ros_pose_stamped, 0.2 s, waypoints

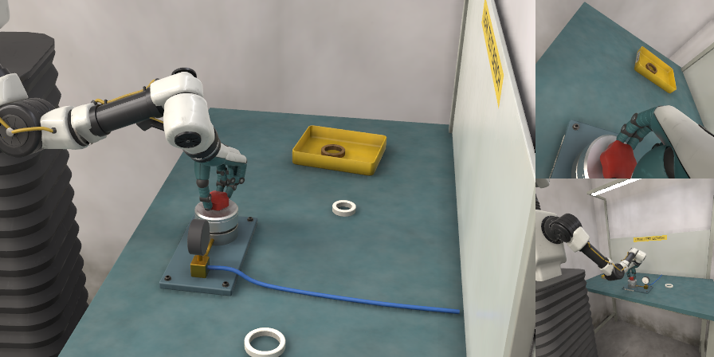R 535 -268 948, -1 -1 -100, 44 90 -1, 41, tips 14 19 124, 25 75 125, 6 76 125, -10 40 60, -21 40 54. Base. Camera 697 -1535 1679, -5 88 -48, 100 5 0
pose: {position: {x: 0.5353, y: -0.2682, z: 0.9479}, orientation: {x: -0.226, y: -0.974, z: 0.005, w: 0.003}}
gripper: {position: 0.0409}
thumb: {thumb_x: 0.0143, thumb_y: 0.0194, thumb_z: 0.1242}
index: {index_x: 0.0247, index_y: 0.0750, index_z: 0.1252}
middle: {middle_x: 0.0057, middle_y: 0.0756, middle_z: 0.1250}
ring: {ring_x: -0.0097, ring_y: 0.0403, ring_z: 0.0595}
little: {little_x: -0.0213, little_y: 0.0400, little_z: 0.0540}
base: {forward: 0.0000, left: 0.0000, turn_left: 0.000}

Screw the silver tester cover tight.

pose: {position: {x: 0.5353, y: -0.2679, z: 0.9480}, orientation: {x: -0.617, y: -0.787, z: 0.002, w: 0.001}}
gripper: {position: 0.0259}
thumb: {thumb_x: 0.0182, thumb_y: 0.0563, thumb_z: 0.1112}
index: {index_x: 0.0218, index_y: 0.0541, index_z: 0.1201}
middle: {middle_x: 0.0056, middle_y: 0.0556, middle_z: 0.1179}
ring: {ring_x: -0.0097, ring_y: 0.0413, ring_z: 0.0567}
little: {little_x: -0.0212, little_y: 0.0410, little_z: 0.0523}
base: {forward: -0.0001, left: -0.0003, turn_left: 0.000}
